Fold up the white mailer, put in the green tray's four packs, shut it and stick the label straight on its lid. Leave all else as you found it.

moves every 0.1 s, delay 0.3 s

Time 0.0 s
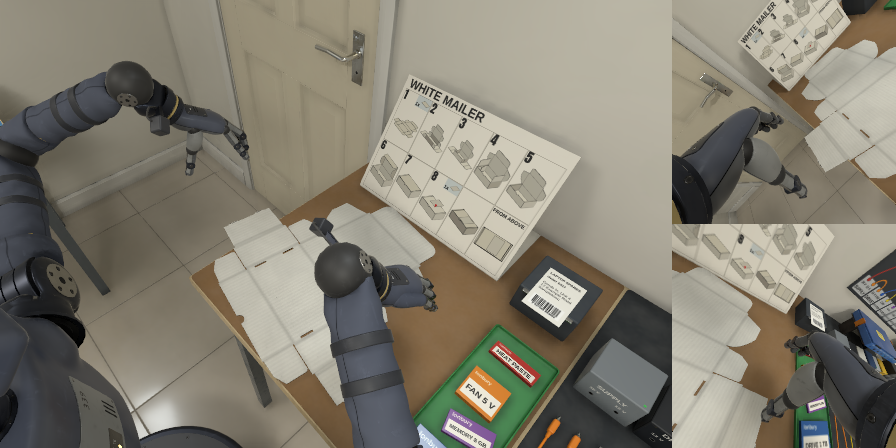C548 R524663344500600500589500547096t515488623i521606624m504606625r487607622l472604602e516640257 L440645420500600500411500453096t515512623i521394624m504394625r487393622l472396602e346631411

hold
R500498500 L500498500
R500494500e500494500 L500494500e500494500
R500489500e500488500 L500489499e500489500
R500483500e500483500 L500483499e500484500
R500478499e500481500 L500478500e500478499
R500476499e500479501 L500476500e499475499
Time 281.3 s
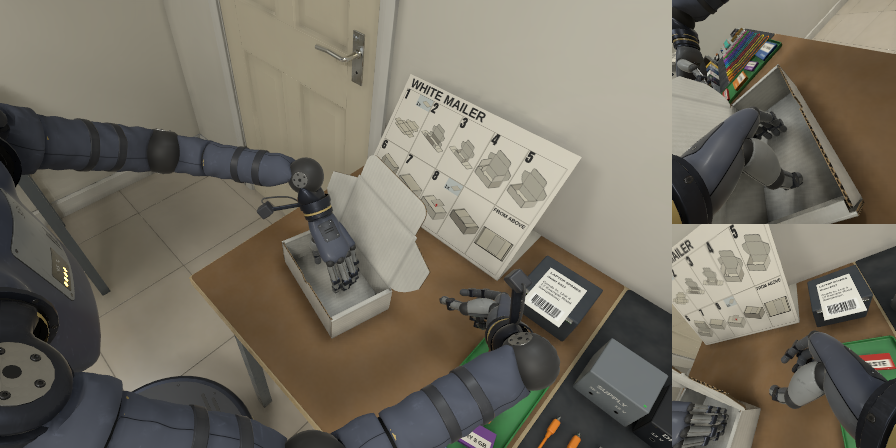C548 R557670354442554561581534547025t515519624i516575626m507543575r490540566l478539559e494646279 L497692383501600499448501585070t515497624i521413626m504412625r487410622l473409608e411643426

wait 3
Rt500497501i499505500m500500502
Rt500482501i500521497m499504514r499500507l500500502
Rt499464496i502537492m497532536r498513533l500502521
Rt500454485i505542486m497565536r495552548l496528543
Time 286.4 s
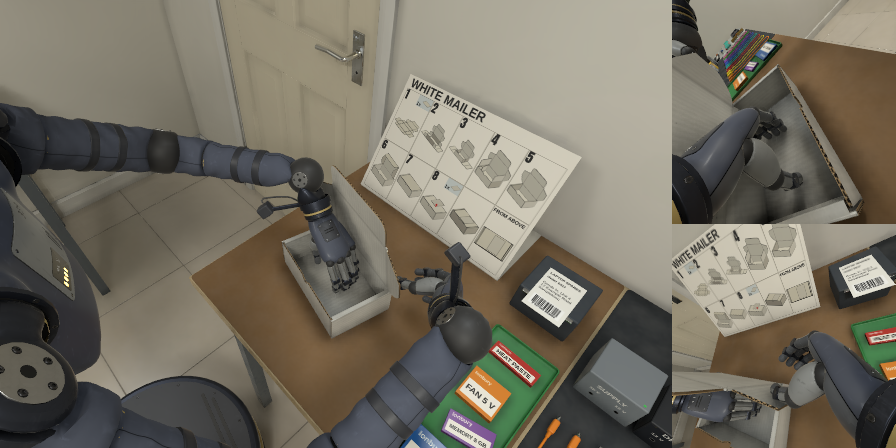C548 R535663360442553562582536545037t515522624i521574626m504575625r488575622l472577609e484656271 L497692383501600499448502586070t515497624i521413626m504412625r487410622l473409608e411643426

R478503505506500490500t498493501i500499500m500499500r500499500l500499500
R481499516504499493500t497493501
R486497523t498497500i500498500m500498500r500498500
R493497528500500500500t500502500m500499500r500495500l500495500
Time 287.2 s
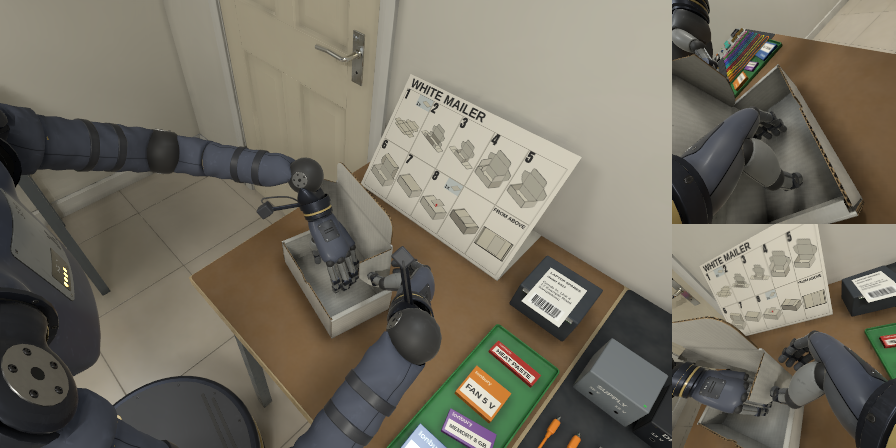C548 R524663367451556566586518548038t513520625i521572625m504573625r488571622l472573609e476663271 L497692383501600499448502585070t515497624i521413626m504412625r487410622l473409608e411643426

R504502509t501500501i500499500m500499500r500497500l500497500
Rt501500500i500499500m500498500
R502502501499501500500t501504499i500497500m500497500r500497500l500498500
Rt501506499i500497500m500497500l500498500
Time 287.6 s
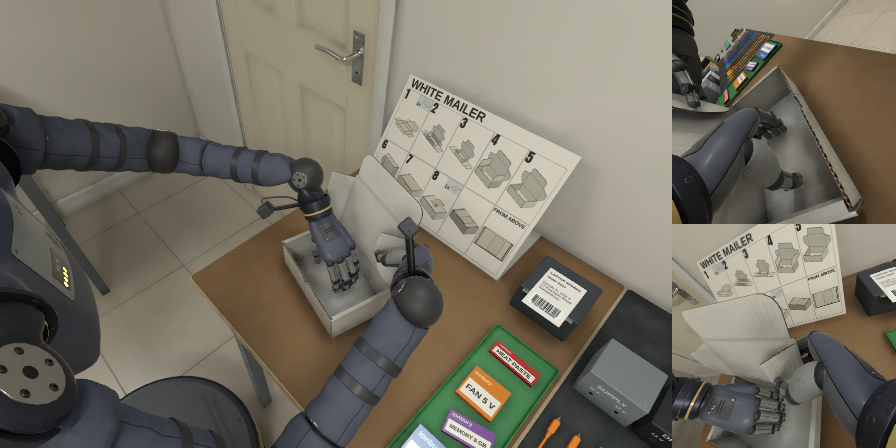C548 R525663376447555565584524548022t515531623i521567625m504570624r488568622l472569609e479661278 L497692383501600499448502585070t515497624i521413626m504412625r487410622l473409608e411643426

Rt501504499r500498500
Rt500505499i500497499m500498500l500498500
Rt500505499i500496499m500498500r500498500l500498500
Rt500506499i500495499
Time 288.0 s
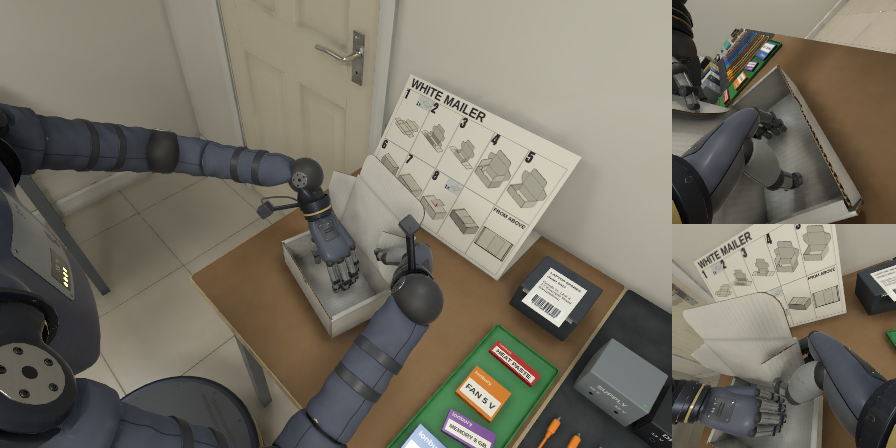C548 R525663376448556565585525547019t515532623i521565625m504567624r488565622l472566609e479661278 L497692383501600499448502585070t515497624i521412626m504412625r487410622l473409608e411643426

R502502501t501508498i499495499m500498500r500498500
Rt501508498i499495499
Rt501508498i500494499m500497500r500498500l501498500
Rr500498500
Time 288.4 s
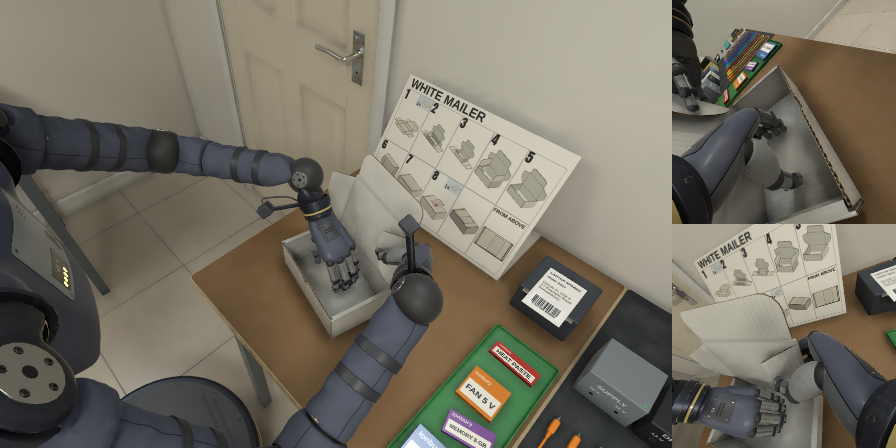C548 R525663376448556565585525547015t515534623i521564624m504565624r488563622l472564609e479661278 L497692383501600499448502585070t515497624i521412626m504412625r487410622l473409608e411643426

Ri500494498m500497499r500497500l500497500
Rt499504499i499495499r500497500
R503502500t500502500i500497500m500499500r500498500l500499500
R503501496t500501500i501500500m500501501r500501500l500501500
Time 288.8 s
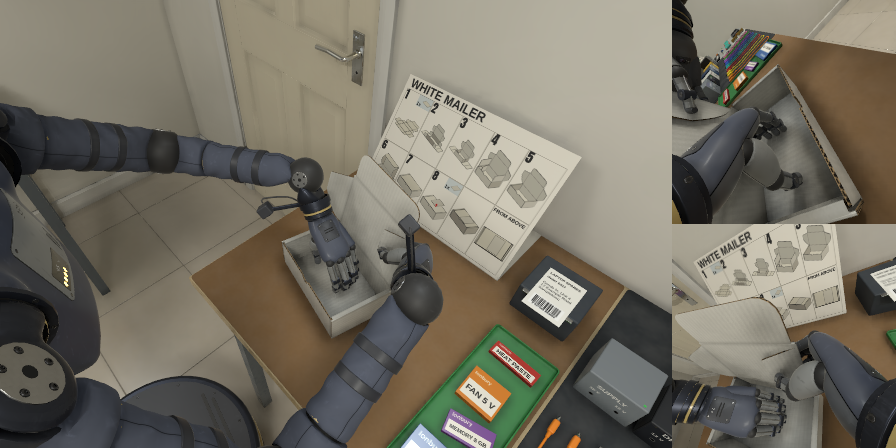C548 R526663376448556565585525547007t516539622i521560624m504562624r488561622l473563609e479661278 L497692383501600499448502585070t515497624i521412626m504412625r487410622l473409608e411643426

R504500490t500500499i500502500m500502501r500502500l501502500
R507499481500500501500t500498499i500503499m500503500r500503500l500504500
R511499473t500502500i500499500m500500499r500499499l500501500
R517500465500500500500t500501500i500499500m500500499r500499499l500501500
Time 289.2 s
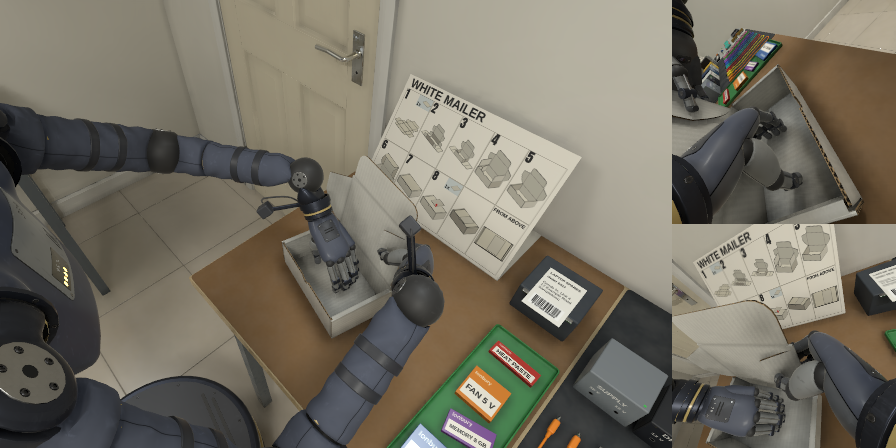C548 R526663374448556565585525547008t516538623i522560625m504562625r488561622l472561609e479661278 L497692383501600499448502585070t515497624i521412626m504411625r487410622l473409608e411643426

R520500460498499498500t500494500i500506500m500506500r500507499l500508500
R518496459495497494500t500481501i500518500m500516501r500517500l499516500e505491477
R514493461492495489500t500490502i500507501m500505501r500506500l500507500
R510494463490494487500t500486502i500509501m500508501r500508500l500509500
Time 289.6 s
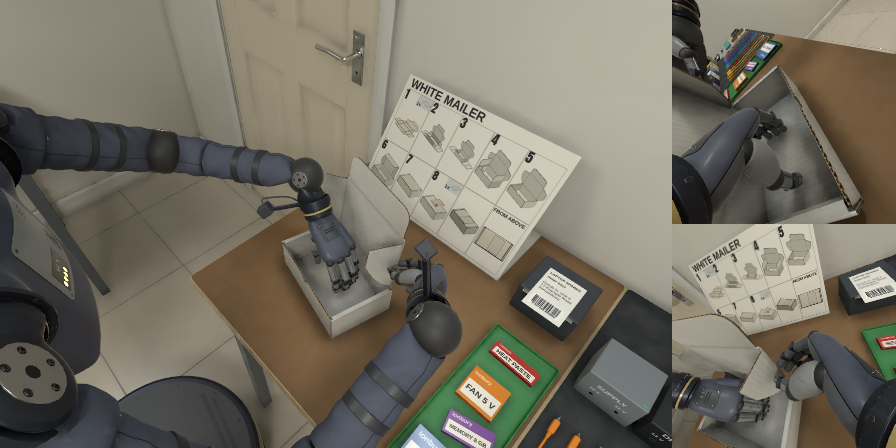C548 R531662359448557564585524547012t516537622i521563625m504565624r488564622l472565609e480659267 L497692383501600499448502585070t515497624i521412626m504412625r487410622l473409608e411643426

R507497463490494486500l501504500
R506500463490494486500t500485500i500513500m500513500r500513500l500513500
R505503463490494487500t500497500i500501500m500501500r500502500l500502499 L497512502t500494501i500502500m500502500r500502500l500501501
R504506463489494487500t500492500i500507500m500507500r500507500l500507499 L496502502t500490501i500504500m500503500
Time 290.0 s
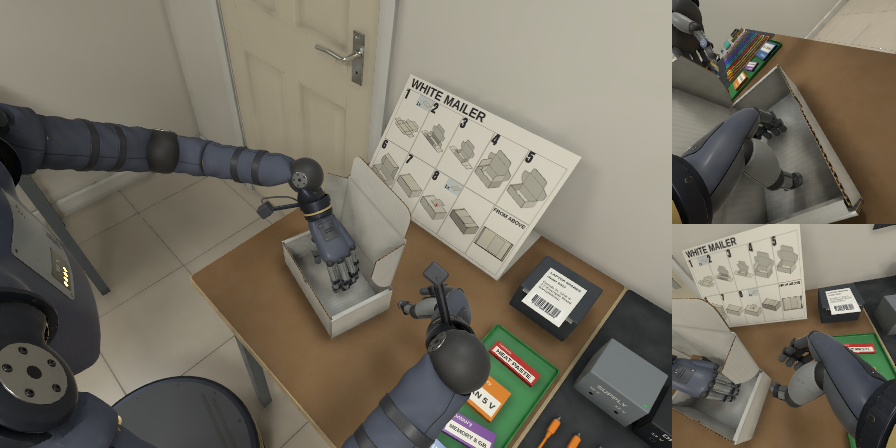C548 R536660342456573552585515551042t515519625i521576626m504576626r488576622l472579610e481654256 L497692383501600499448502585070t515497624i521413626m504412625r487410622l473409608e411643426

R504508462490494486500t500496500i500503500m500503500r500503500l500503499 L494488502t501482500i500509499m500506499r500505500l500505501
R503508461490494486500t500491500i500508500m500508500r500508500l500508499 L493468502t503471497i500515499m500509499
R501507460490494486500t500496500i499503500m500503500r500503500l500502500 L491452503498499499500t503463491i500521497m500514498r500507500l499505500
R500507460490494486500t500494500i499505500m500505500r500505500l501502499 L487450507498497498500t499507501i500498501m500503501l499501499
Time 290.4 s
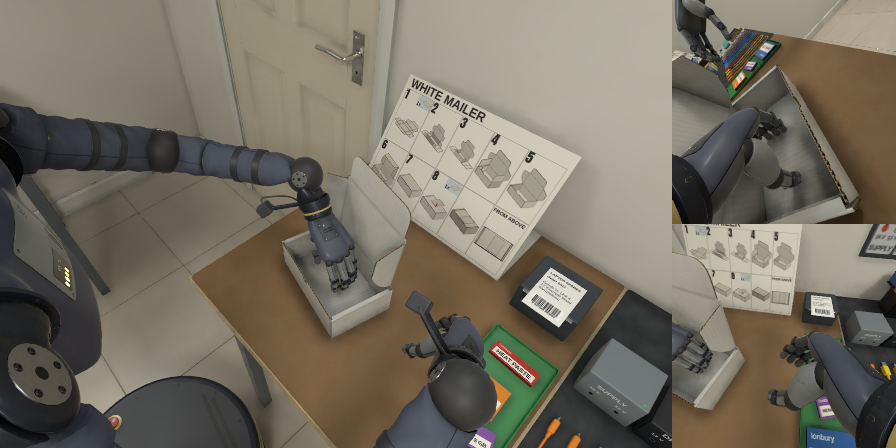C548 R538662325468588536582506557059t515510625i522584626m504584626r487585622l472588609e479650243 L496691383500600499448501586058t515488625i521417626m504415625r487413622l473412610e410643428

R500508461490494486500t500495500i500505500m500505500r500505500l500504499 L485458516497495498500t499517503i500494501m500500501r500505500l499502498
R501509462490494486500 L482472529496493497500l499500498
R501510462490494487500t500496500i500504500m500504500r500504500l499506498 L479483538495491497500t500506500i500500499m500501500r500503500l499502499
R500515462490494487500 L476491543495490497500i500501500l499500499e457496521
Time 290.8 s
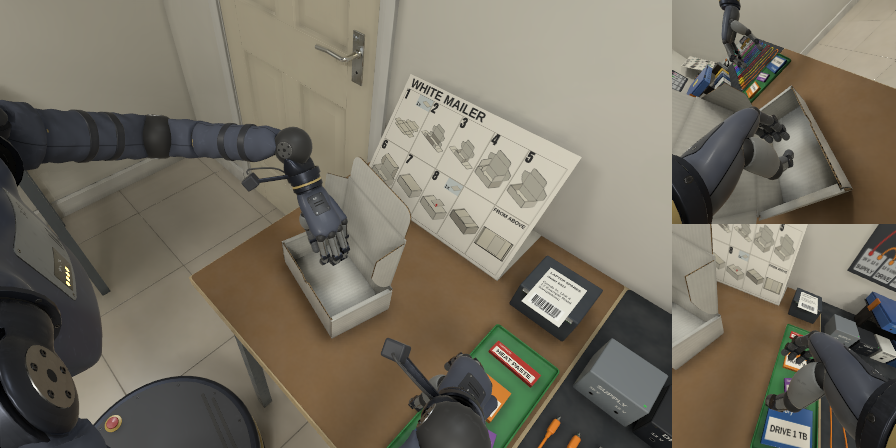C548 R539666307485597521577498563072t515503625i521590626m504590626r487591622l473590609e472645230 L491671387503600496445505583039t515477624i521424626m504422625r487420622l473419611e405638435

R500521467491495489500 L476494544495490496500t500498500m500499500r500503500l500502499
R500526481495497493500e482508495 L476495545495489496500t500493500i500502500m500501500
R500524494498499498500e489511502 L478495543495490497500t499500500i500501500m499500500r500502500l500502500
R500515500 L482496536497492497500t500493499i500505499m500503500
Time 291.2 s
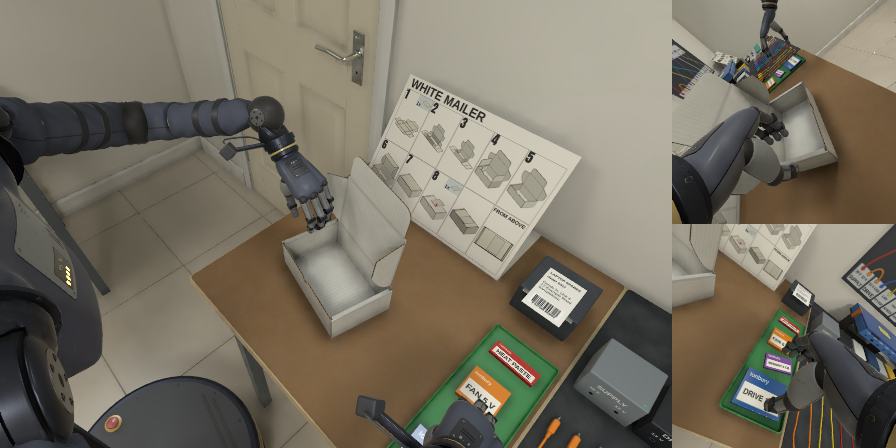C548 R540672291503600507571494570080t515499625i521594626m504594626r487594622l472595607e462642221 L482666404510599490434514574045t515483624i521424625m504423625r487423622l472421609e388636444

L487497525498494498500t500501500i501500500m500499500
R500501500 L493499512t500494499i500503500m500501500
Lt500503500i500499500m500502500
Li500499500
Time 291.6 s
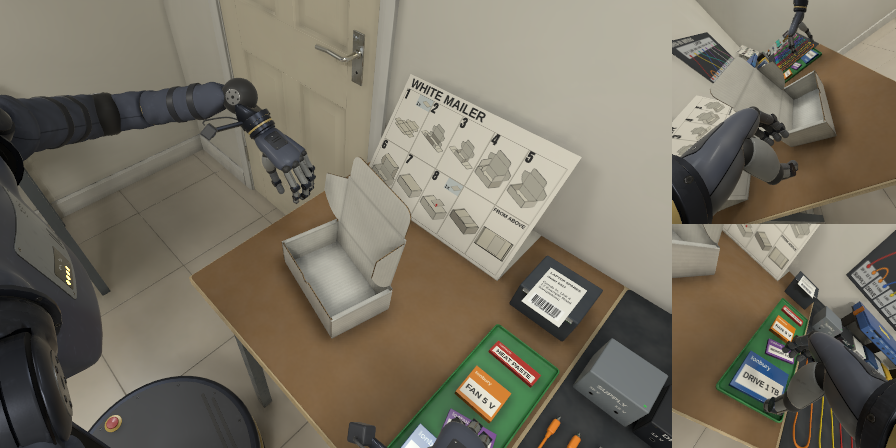C548 R540679290504600505570494571080t515499625i521594626m504594626r487595622l472595607e459645222 L475664419516598486426521564037t515478624i521427625m504424625r487425622l473423609e374635448

Lt500504501
hold
hold
R499499499 L499500499
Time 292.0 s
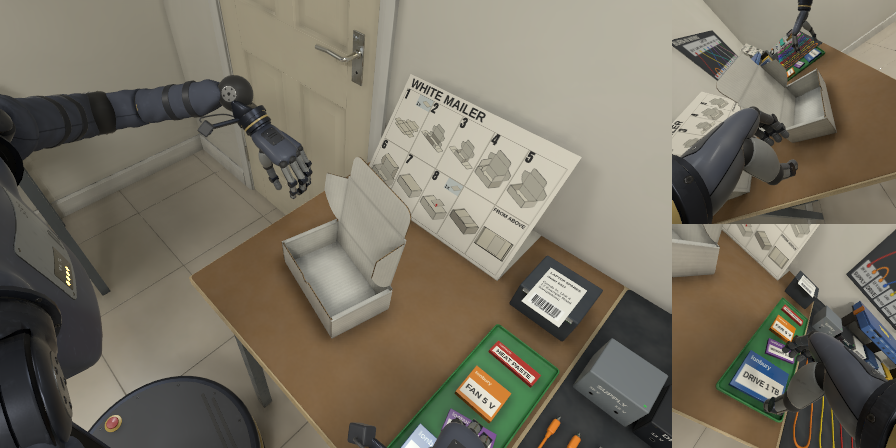C548 R540679290504600505570494571080t515499625i521594626m504594626r487595622l472595607e459645222 L474664420516598486426521564039t515480624i521426625m504426625r487425622l473423609e373635448

R498498499 L498499499
hold
hold
hold
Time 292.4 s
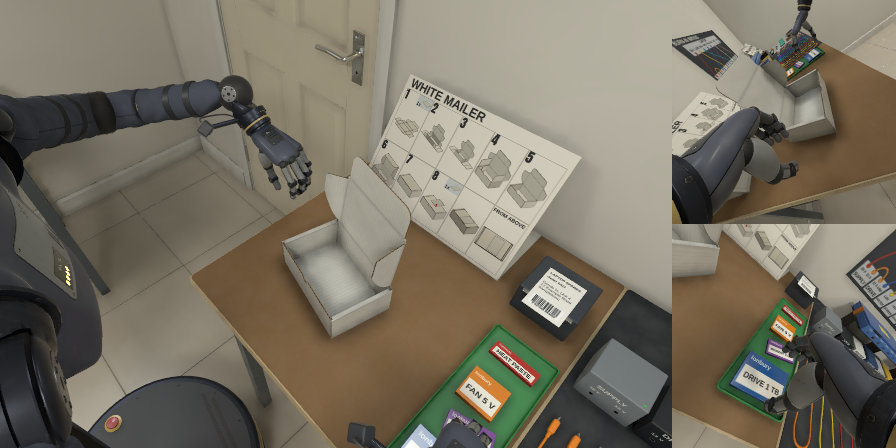C548 R539678289504600505570494571080t515499625i521594626m504594626r487595622l472595607e459645222 L474663419516598486426521564040t515481625i521426625m504426625r487425622l473423609e373634448

R500502500i500502500l500499500
R501514499502500497500t500503500i500497500m500497500r500497500l500498501
R502527498504501496500i500497500
R501527498503501497500
R501519500t500502500i500501500
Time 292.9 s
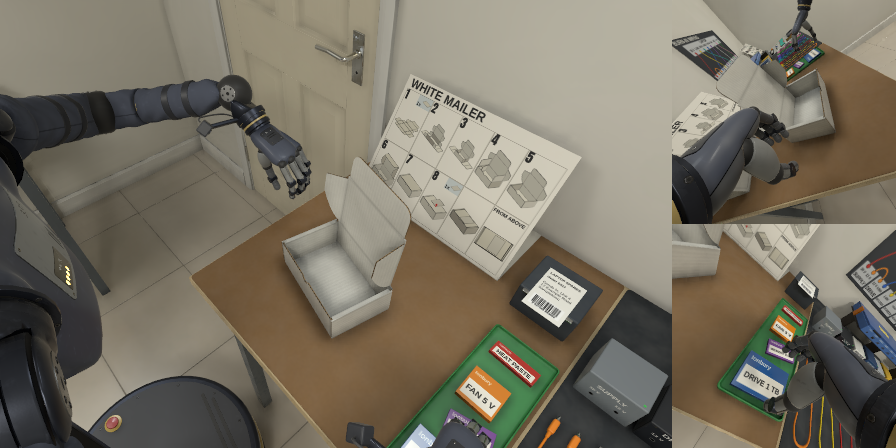C548 R539679289505600505570493571081t515499625i521596626m504594626r487594622l472594607e458646222 L474663420516598486426521564040t515481625i521426625m504426625r487425622l473423609e373634448

R501511502t500508500i500498500m500498499
R503506503t500501500i500501500m500499500
R503505503t500508500i500497500m500498500
R504503503499500501500t500497499i500500499m500501500
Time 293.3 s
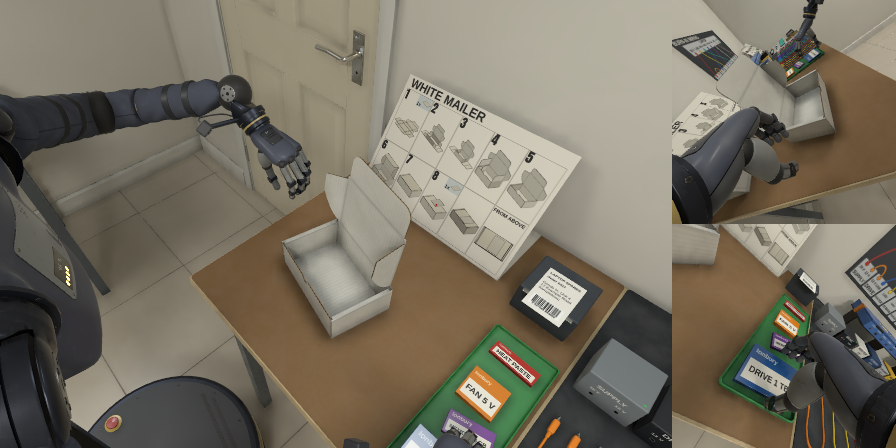C548 R540688289508599509570488570075t515502625i521593626m504591626r487592622l472593608e454650224 L474663419516598486426521564040t515481625i521426625m504426625r487425622l473423609e373634448

R502503503497500503500t500496500
R501504502496500504500m500502500
R501505501495500505500t500498500 L500500500
R501505500495500505500
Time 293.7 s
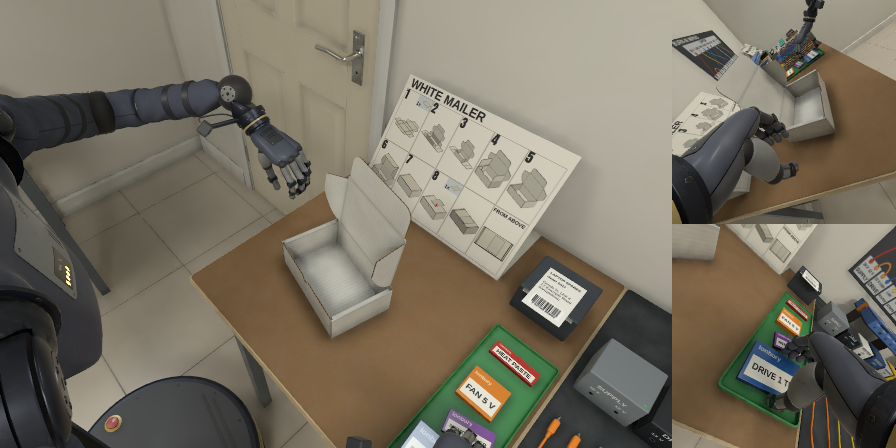C548 R541690290507599507571490570070t515505624i521591625m504590625r487592622l472593608e457650225 L474663419516598486426521564040t515481625i521426625m504426625r487425622l473423609e373634448

hold
R500501500499500501500
hold
hold
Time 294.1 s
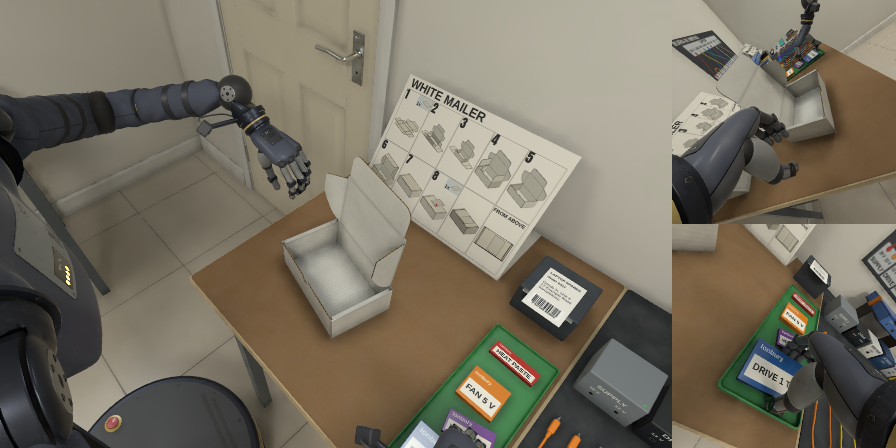C548 R542692291501600501571499571075t515501624i521592625m504592625r487592622l472593608e461649226 L474663419516598486426521564040t515481625i521426625m504426625r487425622l473423609e373634448

Rt500505500i500494500m500496500r500497500l501496501
Rt500506500i500493500m500495500r500496500
Ri500493500m500495500l500495501
Rt500501500i500499500m500495500r500501500l500494500
Rt500504500i500497500m500499500r500501500l500496500
Rt500512500i500494500m500498500r500500499
R500500499t500519500i500490500m500497500r500499500
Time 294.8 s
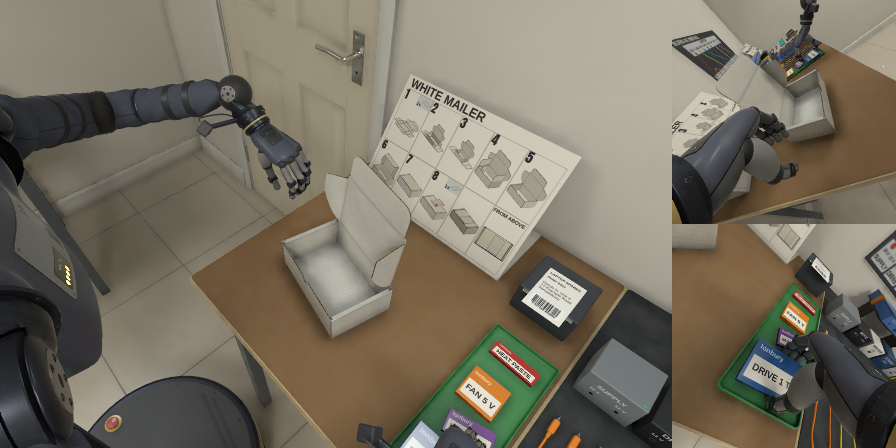C548 R542692291500600500571499571072t515502624i521589625m504589625r487590622l473585609e461649227 L474663419516598486426521564040t515481625i521426625m504426625r487425622l473423609e373634448

R500495499t500521499i500489500m500495500r500498500
R500489500i500487500m500494500r500497500l500499500
R500480501t501519499
R500474500
R500471500
R500473500
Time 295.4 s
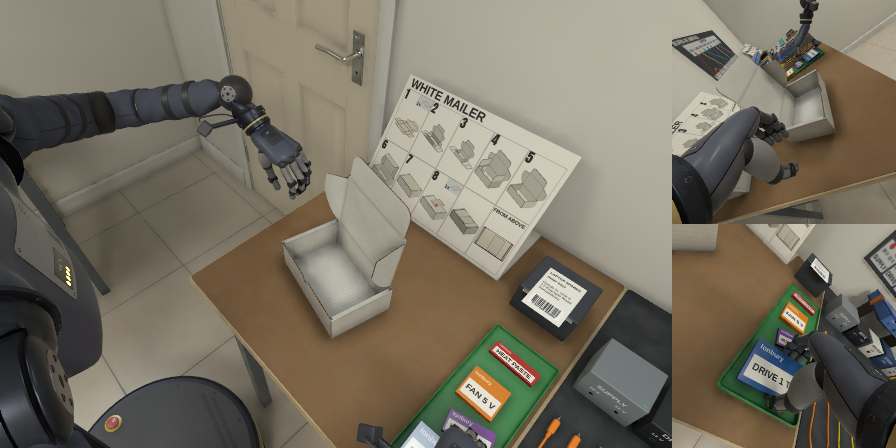C548 R541689290500600500571500570069t515505624i521588625m504589625r487590622l473584609e462647225 L474663419516598486426521564040t515481625i521426625m504426625r487425622l473423609e373634448

R500484501
hold
R500499500
hold
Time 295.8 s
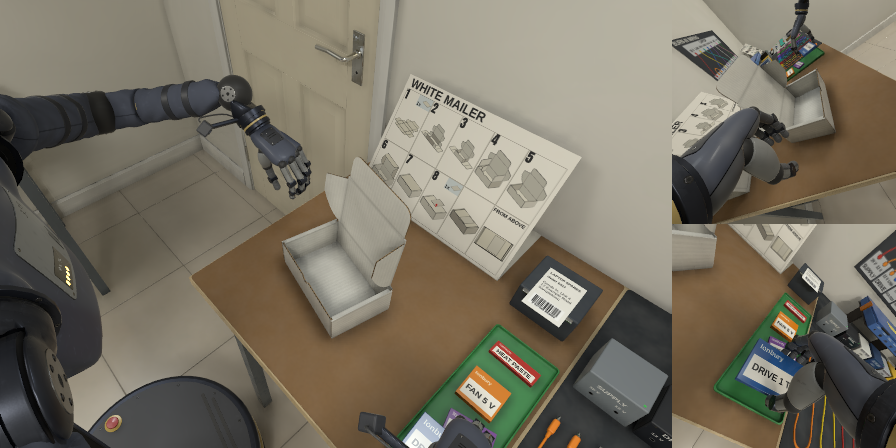C548 R542678290500600500571500570069t516505624i521588625m504589625r487590621l473584609e464644224 L474663419516598486426521564040t515481625i521426625m504426625r487425622l473423609e373634448

R499499501
R493497510500501500500
R485493520500503500500
R477490531500505500500
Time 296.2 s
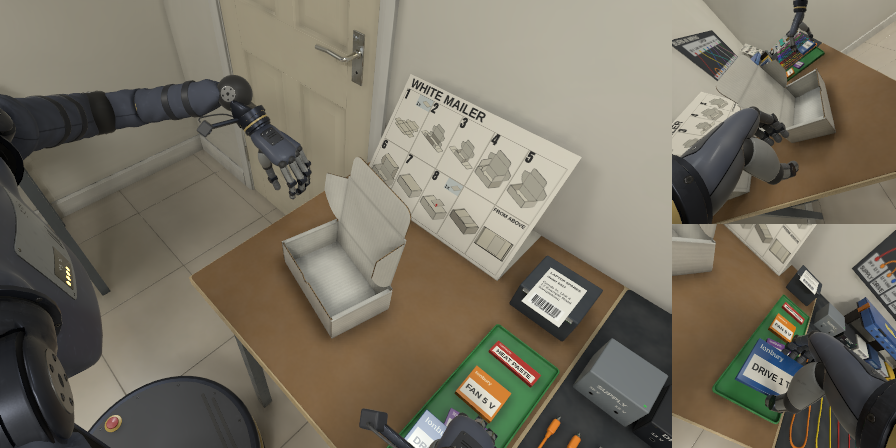C548 R542678291500600500571500570069t516505624i521588625m504589625r487590621l473584609e464644224 L474663419516598486426521564040t515481625i521426625m504426625r487425622l473423609e373634448

R472488539500506500500
R470486543500506500500
R470486543500506500500e511518527
R470487543500507500500
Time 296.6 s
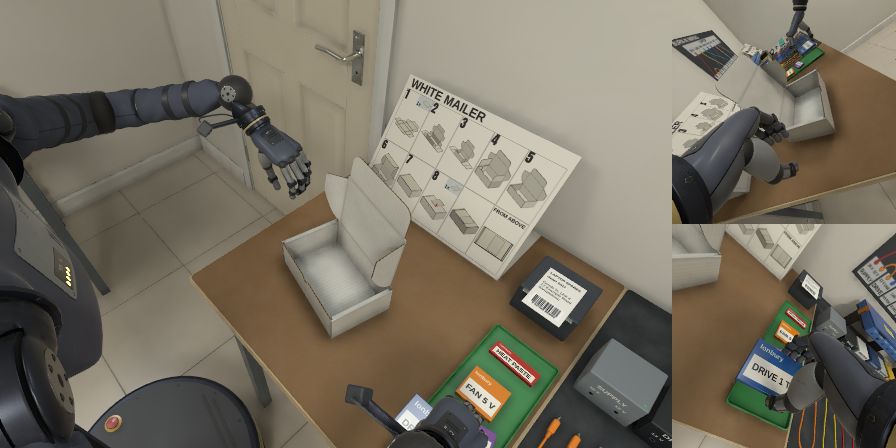C548 R534675300500600500574500567069t516505624i521588625m504589625r487590621l473584609e466647227 L474663419516598486426521564040t515481625i521426625m504426625r487425622l473423609e373634448

R471489544500507500500
R470491545500506501500
R470493545500505501500
R470496544500505500500
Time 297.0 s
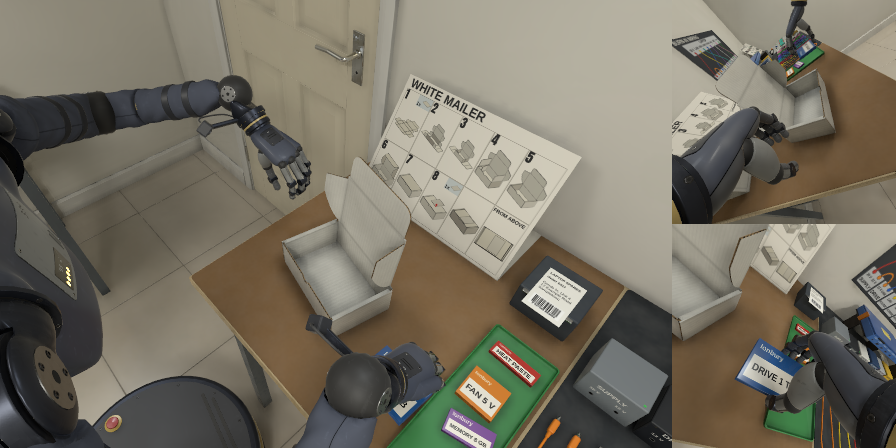C548 R522669319500600500581500559069t516505624i521588625m504589625r487590621l473584609e471654240 L474663419516598486426521564040t515481625i521426625m504426625r487425622l473423609e373635448

R471499544500505500500
R471500545500504500500
R472500546500503500500
R473500546
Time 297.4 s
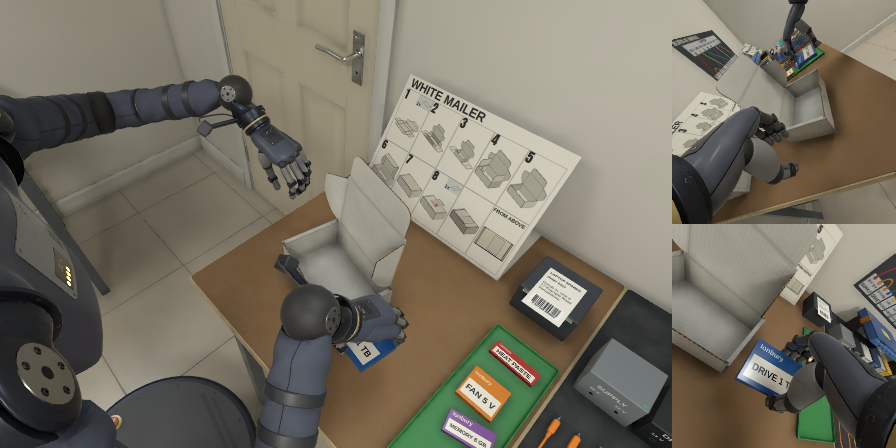C548 R511667335500600500585500553069t516505624i521588625m504589625r487590621l473584609e474660255 L474663419516598486426521564040t515481625i521426625m504426625r487425622l473423609e373635448

R477501546
R490503546
R503507544
R513512537
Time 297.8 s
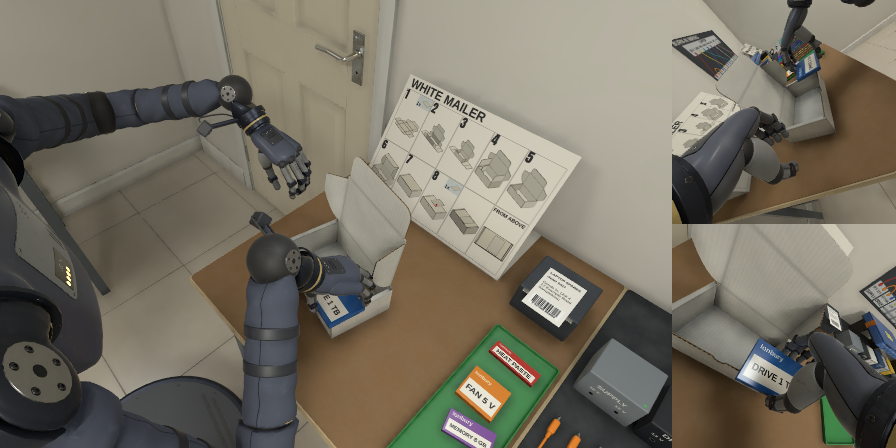C548 R499667355500600500587500549069t516505624i521588625m504589625r487590621l473584609e474665277 L474663419516598486426521564040t515481625i521426625m504426625r487425622l473423609e373635448

R516517529e505494513
R511525516e503498499
R505532505e496504489
R501536499501500500500
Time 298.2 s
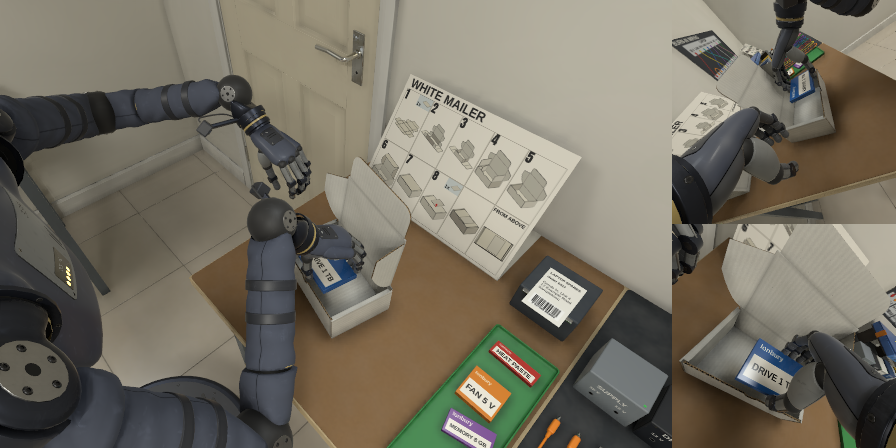C548 R500671375500600499587500549069t516505624i521588625m504589625r487590621l473584609e475663294 L474663420516598486426521564040t515481625i521426625m504426625r487425622l473423609e373635448

R500535499
R500529499
R500520499
R500510499
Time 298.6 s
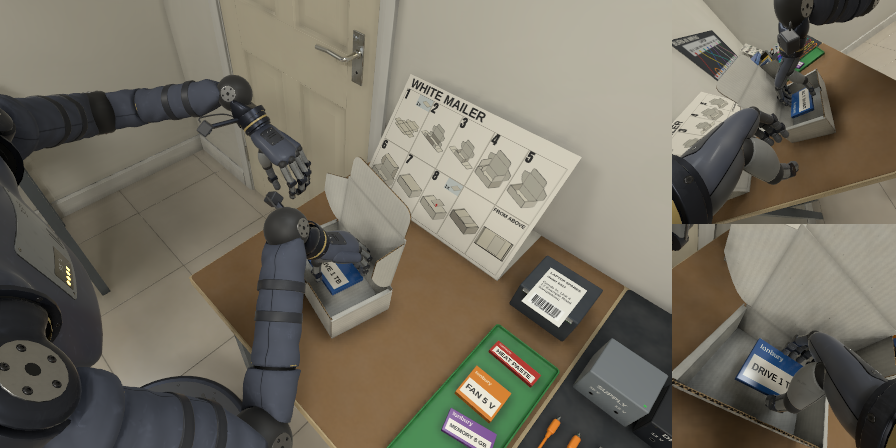C548 R502685378500600500587500549069t516505624i521588625m504589625r487590621l473584609e472665290 L474663419516598486426521564040t515481625i521426625m504426625r487425622l473423609e373634448

hold
hold
R499500500t500515500i499491500m500496500
Rt500505500i500497500m500499500r500499500
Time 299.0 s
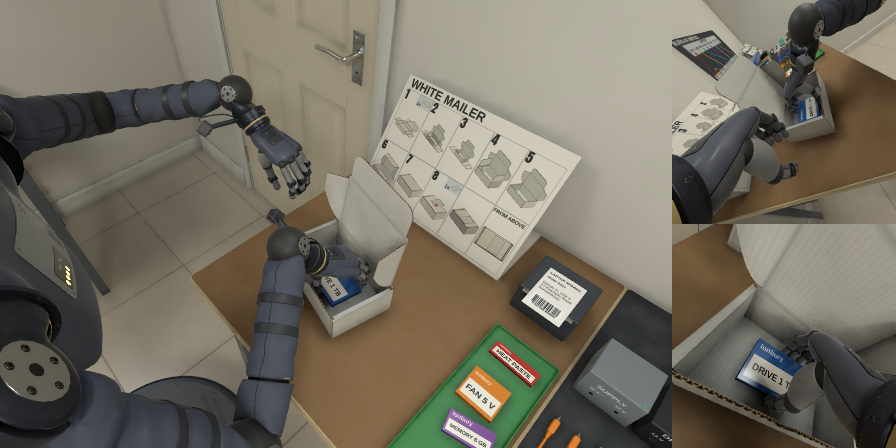C548 R502692378500600500587500549069t516505624i521588625m504589625r487590621l473584609e470667288 L474663419516598486426521564040t515481625i521426625m504426625r487425622l473423609e373634448

Rt500499500i500501500m500501500r500501500l500501500
R499498499t500498500i500502500m500502500r500503500l500503500
R499492499t500497500i500503500m500504500r500504500l500504500
R499484499t500496500i500504500m500504500r500505500l500504500
R499472499t500497500i500504500r500502500l500508498
R497462497m500501500l500507498
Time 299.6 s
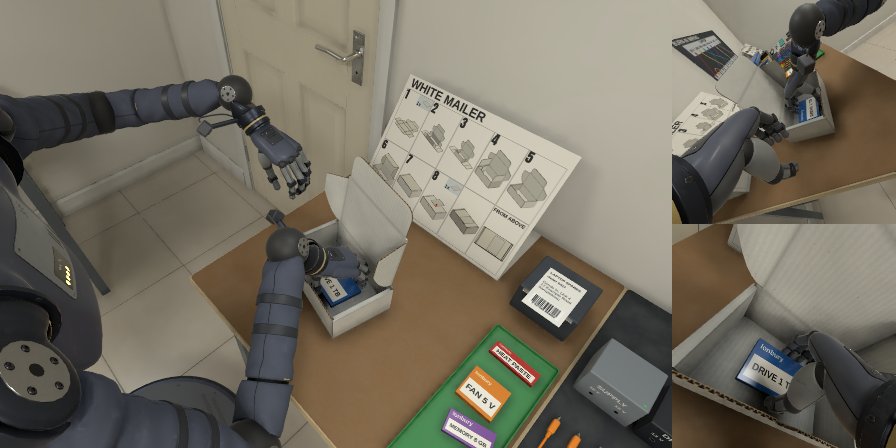C548 R501691377500600500587500549073t516502624i521590625m504591625r487592621l473586609e470666288 L474663419516598486426521564040t515481625i521426625m504426625r487425622l473423609e373634448

R492458489t499500500i500501500e511493505
R488462479e509495497
R490475465i500499500e505499480
R495487454
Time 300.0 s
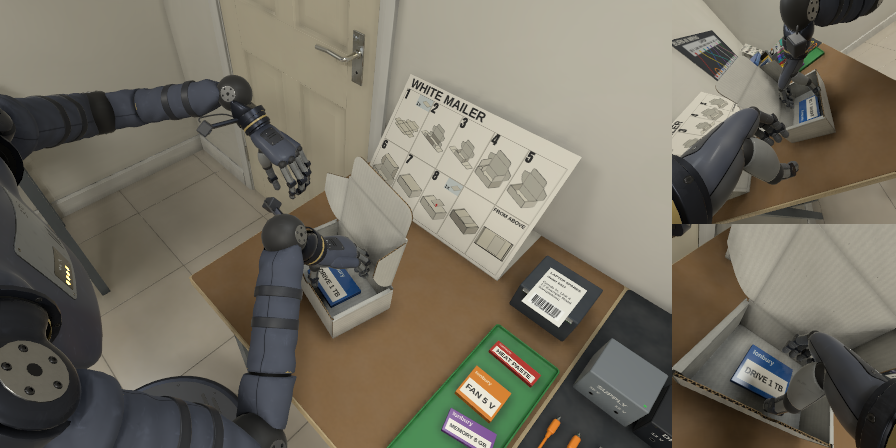C548 R500678376500600500587500549081t516499624i521594625m504594625r487595621l472594607e473664291 L474663419516598486426521564040t515481625i521426625m504426625r487425622l473423609e373635448

R508495449
R520498449
R527500451499499500500
R529501453499497500500
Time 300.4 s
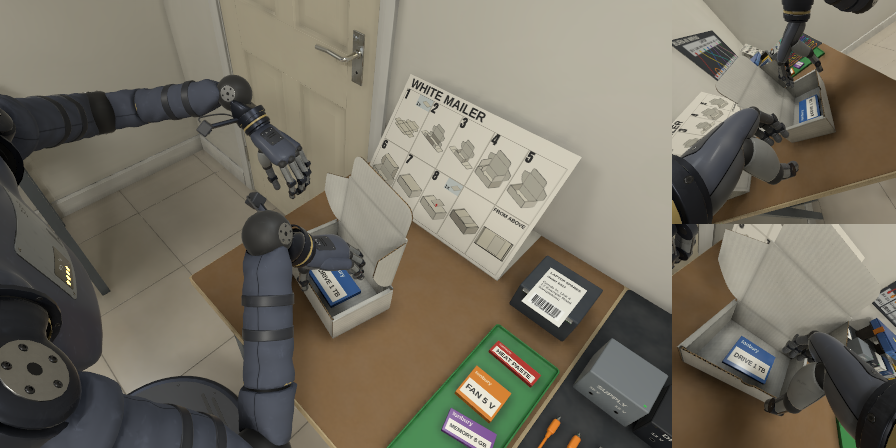C548 R497669361500600501587499549080t515499624i521594625m504594625r487594621l472595607e475664278 L474663419516598486426521564040t515481625i521426625m504426625r487425622l473423609e373635448

R532501455500495500500
R535501458500494500500
R541503466500494500500
R546506475500494500500
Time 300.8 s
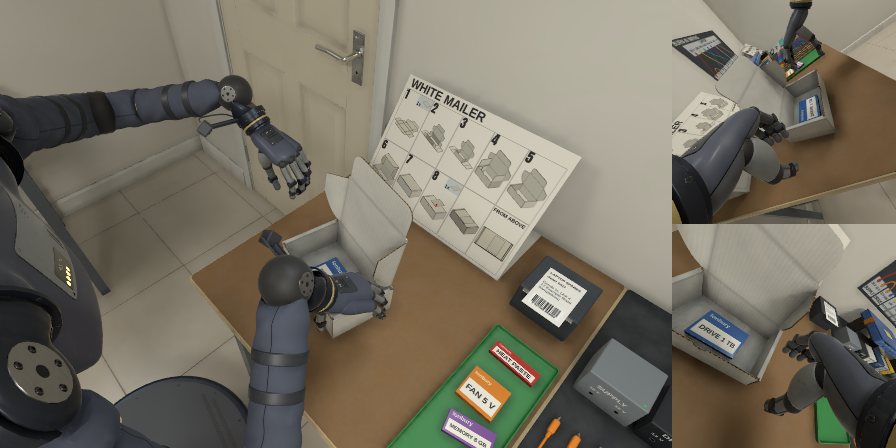C548 R508669340500600500586500552080t515499624i521594625m504594625r487594621l472595607e475659256 L474663419516598486426521564040t515481625i521426625m504426625r487425622l473423609e373635448

R551508483500495500500
R553508488500495500500
R553508491500495500500
R553509492500495499500t500501500m500499500
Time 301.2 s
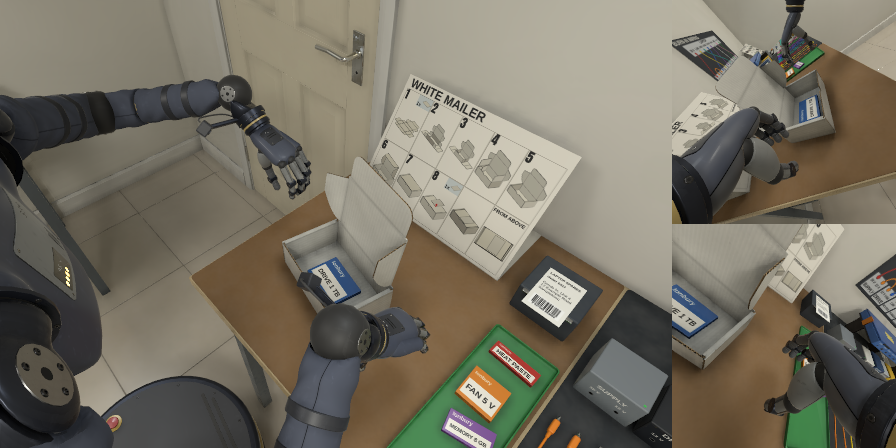C548 R523670328500600500581500558080t515499624i521594625m504594625r487594621l472595607e476654245 L474663419516598486426521564040t515481625i521426625m504426625r487425622l473423609e373635448

R553510491500495499500
R552509491500495499500
R544508493500496499500
R532506495500497499500
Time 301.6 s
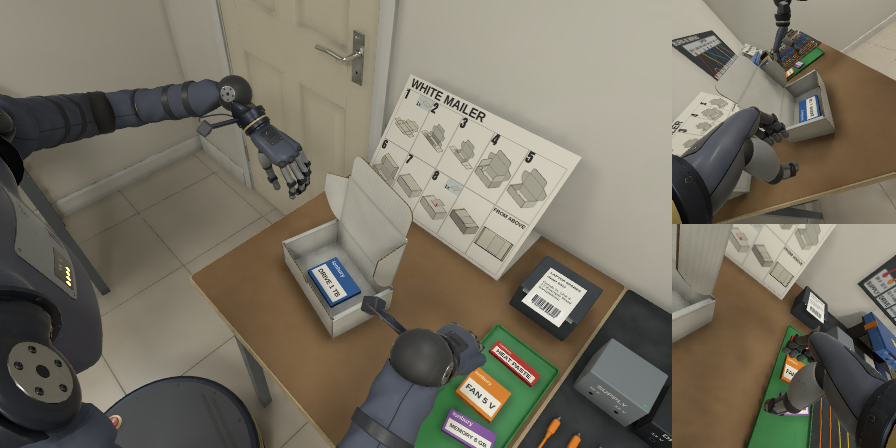C548 R549674323500600500576501565079t515500624i521594625m504594625r487594621l472595607e483648248 L474663419516598486426521564040t515481625i521426625m504426625r487425622l473423609e373635448

R517503498
hold
hold
R499500500500500500500
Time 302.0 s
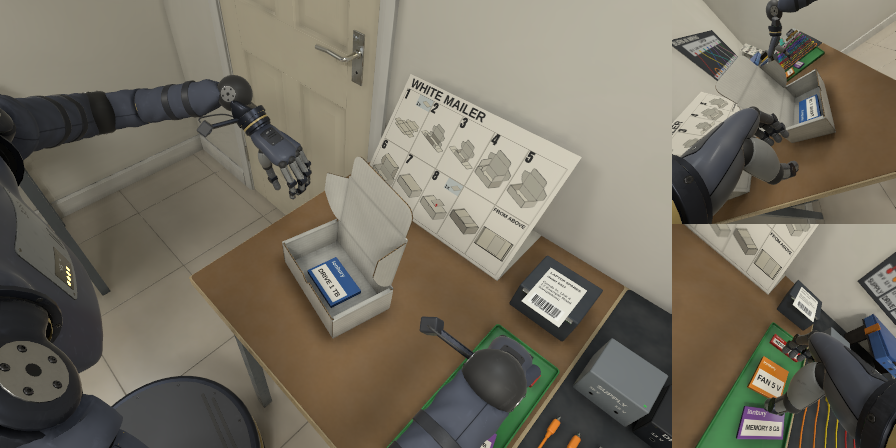C548 R565677320500600500572500569078t515500624i521594625m504593625r487594621l472595607e488645253 L474663419516598486426521564040t515481625i521426625m504426625r487425622l473423609e373635448

hold
R500502500
R500508500
R500517500
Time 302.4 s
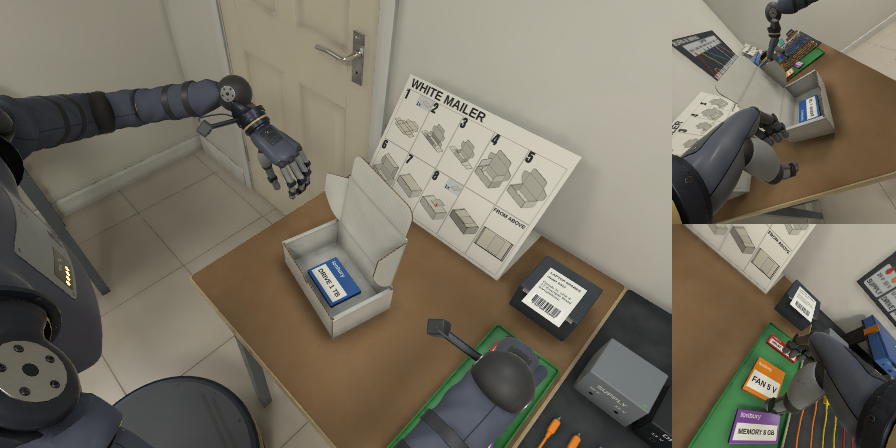C548 R566677319500600500572500569078t515500624i521594625m504593625r487594621l472595607e489645254 L474663419516598486426521564040t515481625i521426625m504426625r487425622l473423609e373634448

R501525501
R501529501
R500527501
R500520501
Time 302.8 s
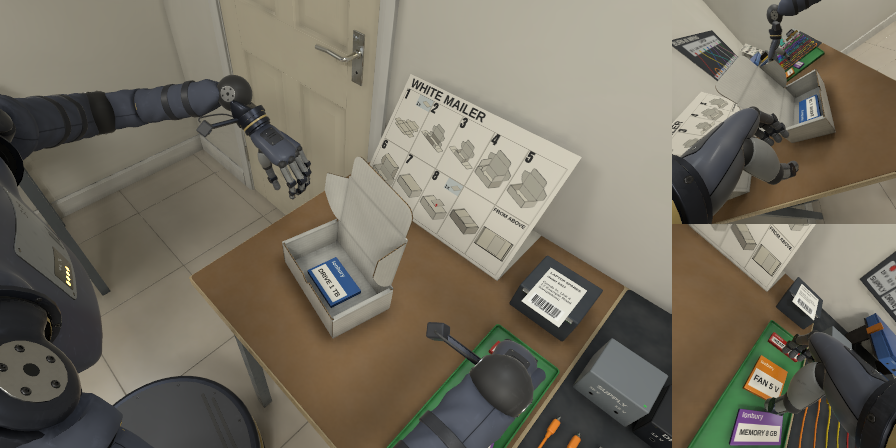C548 R566682320500600500572500569078t515500624i521594625m504593625r487594621l472595607e488647255 L474663419516598486426521564040t515481625i521426625m504426625r487425622l473423609e373635448

R500511500
hold
R499503499500500501500
hold
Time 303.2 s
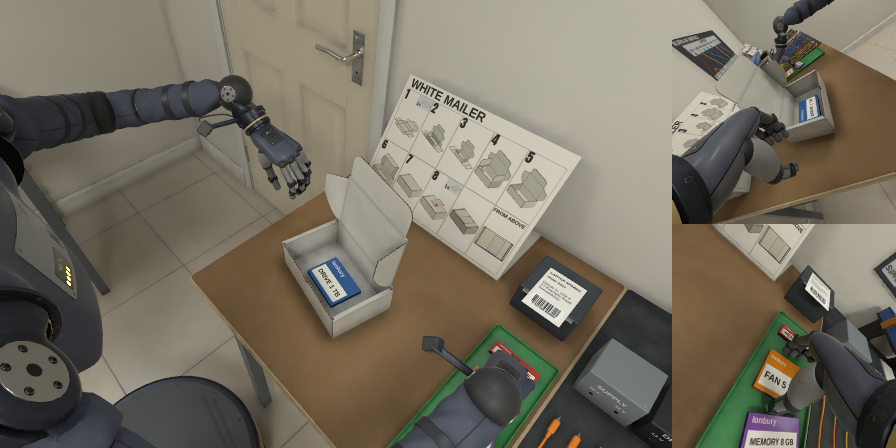C548 R567692320500600500572500569078t515500624i521594625m504593625r487594621l472595607e486649256 L474663419516598486426521564040t515481625i521426625m504426625r487425622l473423609e373634448

Rm500501501
Rt500505500i500494500m500495500r500496500l500491502
Rt500506500i500493500r500495500l500489502
Rt500506500i500493500r500495500l500490502
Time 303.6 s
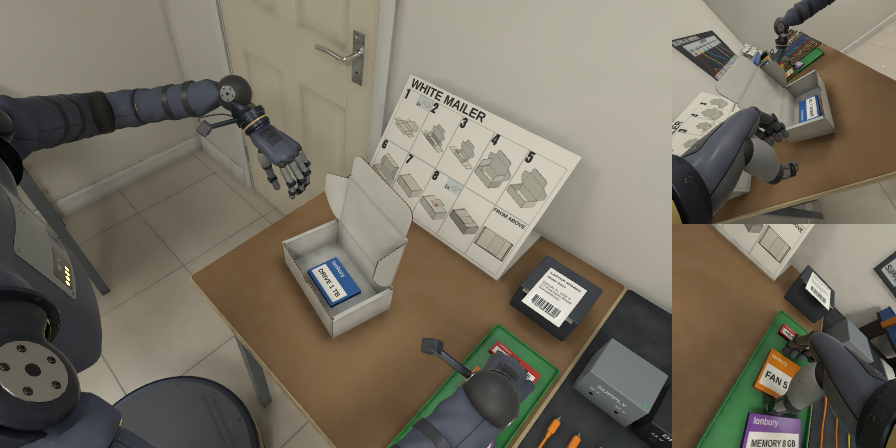C548 R567692320500600501572499569078t515500624i521594625m504593625r487594621l472595607e486650256 L474663419516598486426521564040t515481625i521426625m504426625r487425622l473423609e373635448

Rt500506500i500493500m500495500r500495500l500494500
R500502500t500506501i500494501m500495501r500495500l500495500
R500497500t500502501i500499501m500495501r500495500l500496500
R499489499t500501500m500495500r500495500l500495500
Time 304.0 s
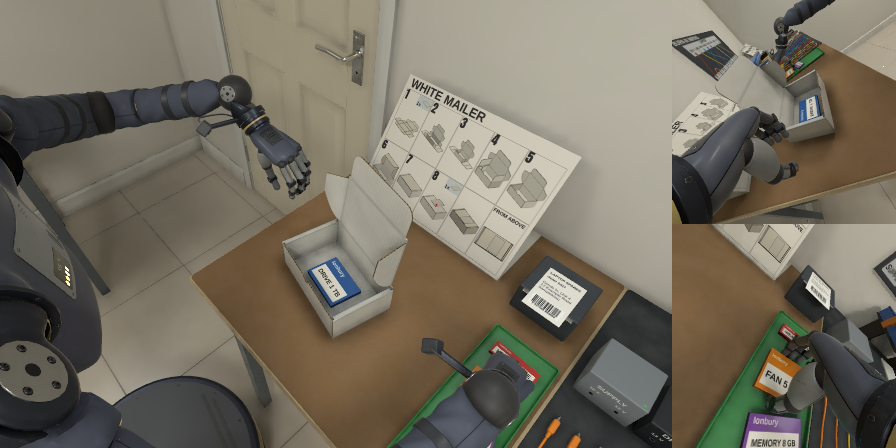C548 R567692320500600501572500569069t515504624i521586625m504590625r487589621l472584609e486649256 L474663419516598486426521564040t515481625i521426625m504426625r487425622l473423609e373635448

R500471499t500499500i500501500m500495500r500495500l500495500
R501459499i500502500m500499500r501500500l500499500
R500469500t500508500i500498499r501500500l500506500
Rt500516500i500494500m500499500r500499500
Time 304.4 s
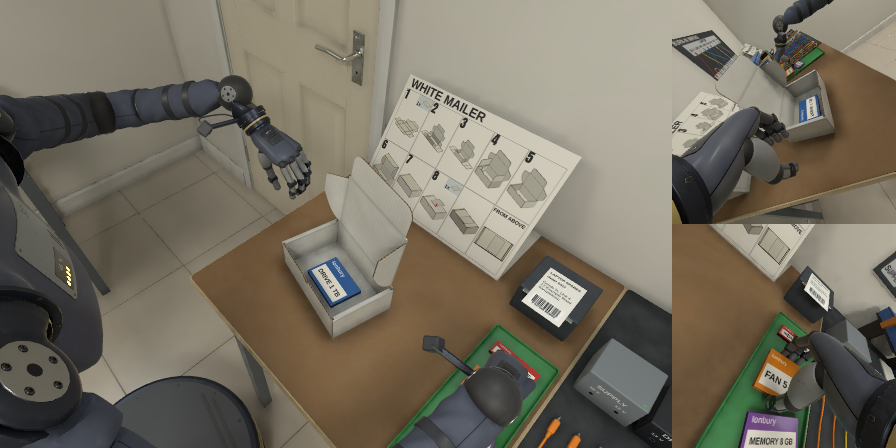C548 R567687320500600500572500569066t515503624i521585626m504584625r487583622l472576609e487648255 L474663419516598486426521564040t515481625i521426625m504426625r487425622l473423609e373635448

R500499500t501520499i500492499m500496499
R501500500t500517500m500495499
R499499500t500518499i500490499m500492499r500497500l500498500
R488496503500501500500
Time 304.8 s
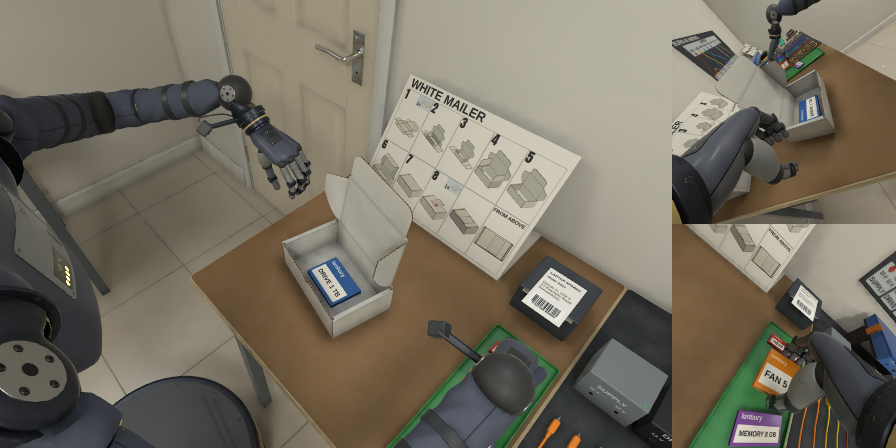C548 R567679320500600500572500569064t516506624i521585625m504585625r487584622l472582609e489646254 L474663419516598486426521564040t515481625i521426625m504426625r487425622l473423609e373635448

R476493506500503500500i500490500
R464490510500504500500
R455488513500505500500
R451486513500506500500
